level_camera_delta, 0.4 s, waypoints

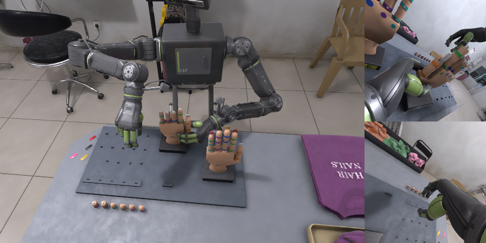R -183 643 494, -3 100 -8, -22 -9 -97, 40, tips 14 19 125, 24 74 125, 6 75 125, -10 40 66, -21 40 60. L -36 768 619, -98 15 11, 11 1 99, 22, tips 15 -29 124, 24 -66 125, 6 -66 125, -11 -43 56, -22 -41 51. Base. Camera 871, -3 75 66, 100 4 0

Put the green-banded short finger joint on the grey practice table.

R606452588501486500501t500499500r500500500l500500500 L500504501500500499485t500472489i498518494m499515494r500500500l500500500 B500500500
